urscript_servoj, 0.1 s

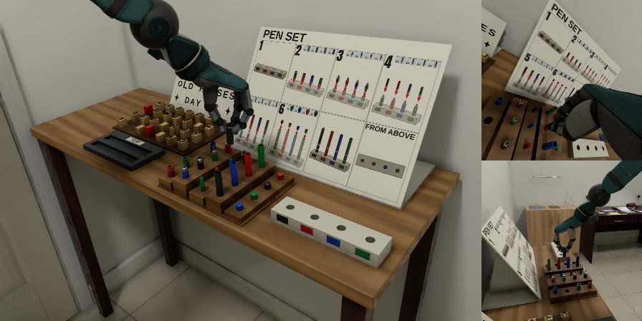R joints 6 26 110 7 0, 625 -42 937, 0 0 -100, 99 -11 0, 4, tips 16 36 124, 20 54 125, 4 55 125. Torso joints 605. Camera 322 -692 1257, 39 78 -48, 88 -48 -7
servoj([0.1021, 0.4550, 1.9280, 0.1152, 0.0072])
rq_move(245)
set_thumb([0.016, 0.036, 0.124])
set_index([0.020, 0.054, 0.125])
set_middle([0.004, 0.055, 0.125])
set_torso([0.605])

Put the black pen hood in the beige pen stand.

servoj([0.1889, 0.4950, 1.8597, 0.1433, -0.0003])
rq_move(255)
set_thumb([0.017, 0.051, 0.118])
set_index([0.020, 0.043, 0.120])
set_middle([0.004, 0.049, 0.122])
